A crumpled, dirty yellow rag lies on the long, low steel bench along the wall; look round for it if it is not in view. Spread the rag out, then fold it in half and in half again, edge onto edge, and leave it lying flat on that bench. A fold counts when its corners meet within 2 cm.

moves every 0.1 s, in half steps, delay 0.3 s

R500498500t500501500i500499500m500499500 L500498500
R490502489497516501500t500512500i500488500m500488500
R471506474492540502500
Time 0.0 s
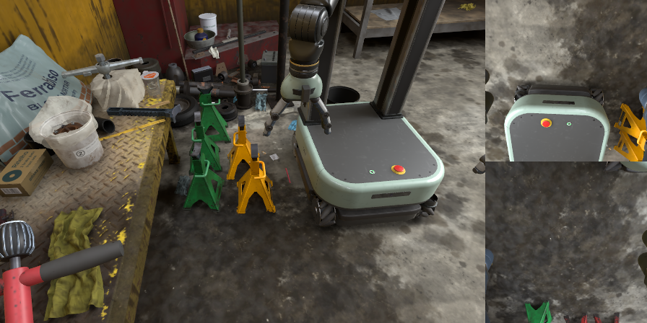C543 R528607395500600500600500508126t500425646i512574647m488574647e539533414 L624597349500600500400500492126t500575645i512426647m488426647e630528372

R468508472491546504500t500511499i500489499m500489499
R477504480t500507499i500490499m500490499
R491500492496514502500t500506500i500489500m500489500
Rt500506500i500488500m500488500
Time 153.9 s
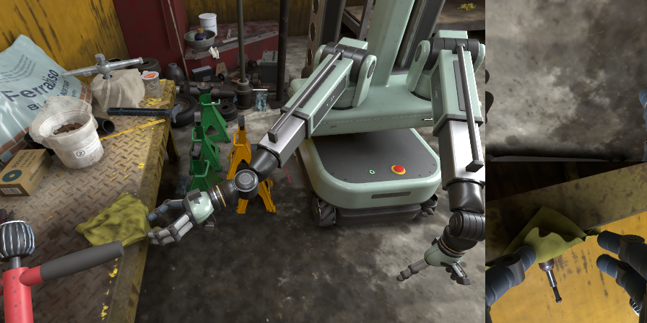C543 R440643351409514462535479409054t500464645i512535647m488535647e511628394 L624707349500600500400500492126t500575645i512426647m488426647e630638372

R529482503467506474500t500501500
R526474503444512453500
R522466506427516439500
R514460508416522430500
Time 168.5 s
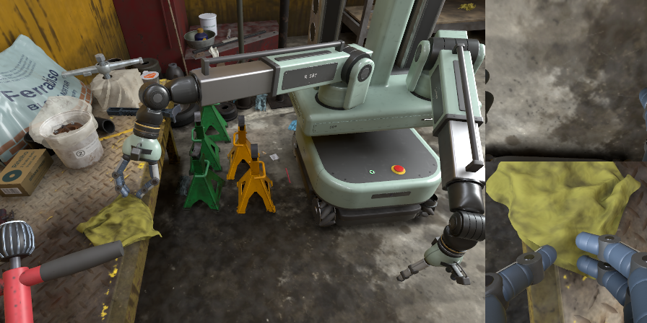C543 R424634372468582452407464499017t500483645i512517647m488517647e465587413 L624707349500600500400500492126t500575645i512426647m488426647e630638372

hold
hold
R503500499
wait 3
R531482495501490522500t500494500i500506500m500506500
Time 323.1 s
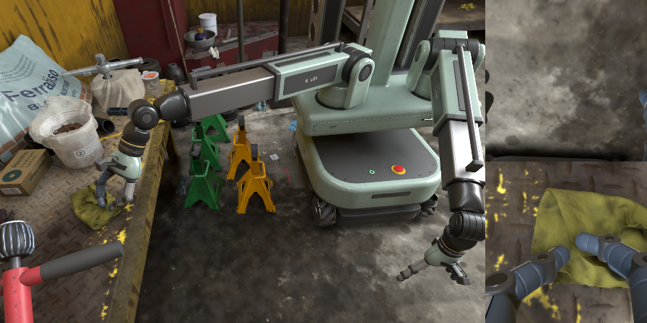C543 R411639366455578456418484555019t500495644i512516646m488546647e459593405 L624707349500600500400500492126t500575645i512426647m488426647e630638372

R505496515504538498500
R505496515502538497500
R506498513502538497500
R505498515503540495500
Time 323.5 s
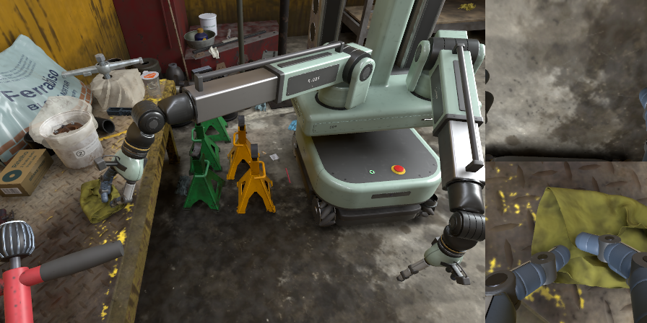C543 R411639368449580470432484572019t500495644i512516646m488546647e463592401 L624707349500600500400500492126t500575645i512426647m488426647e630638372

R506498513503540495500
R506496513503536495500
R507496509502526497500
hold
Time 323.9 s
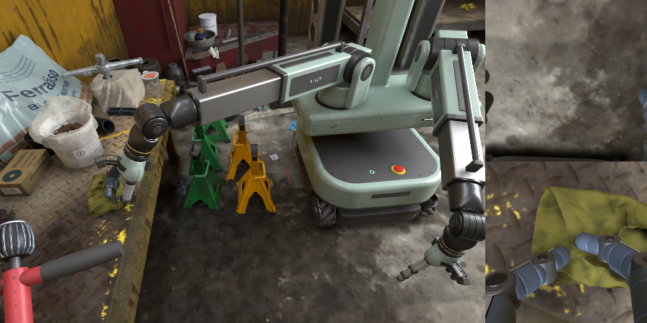C543 R412639371445582482450485585019t500495644i512516646m488546647e465591397 L624707349500600500400500492126t500575645i512426647m488426647e630638372

R502498501
hold
hold
R500490500
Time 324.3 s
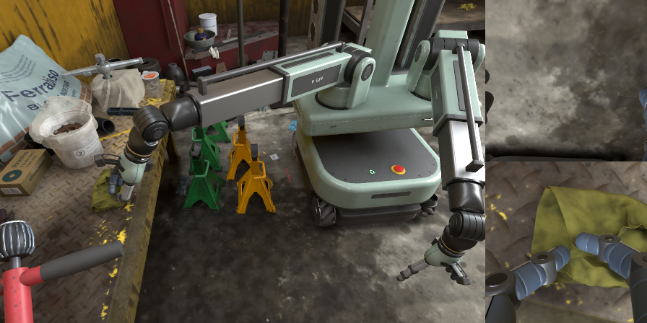C543 R413639373445583491462485591019t500495644i512516646m488546647e466590393 L624707349500600500400500492126t500575645i512426647m488426647e630638372

R500482500
R500472500
R500468500500498500500
R498472499499488497500
R495478497501478494500
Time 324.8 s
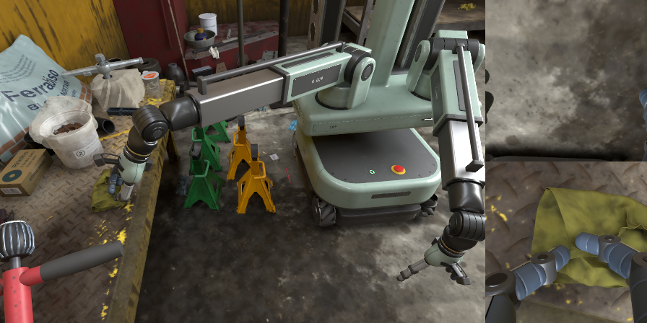C543 R412638373445583491462485591019t500495644i512516646m488546647e466589393 L624707349500600500400500492126t500575645i512426647m488426647e630638372

R493484496502470489500
R491488495502466489500
R490490497503464488500
R493490496502466489500
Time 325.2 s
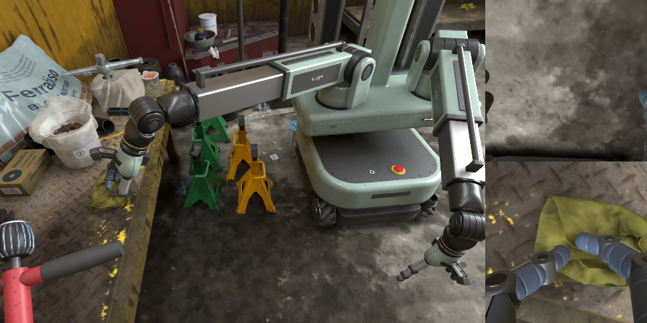C543 R412634372447584488457485589019t500495644i512516646m488546647e465586394 L624707349500600500400500492126t500575645i512426647m488426647e630638372

R495490497501476491500
hold
hold
hold
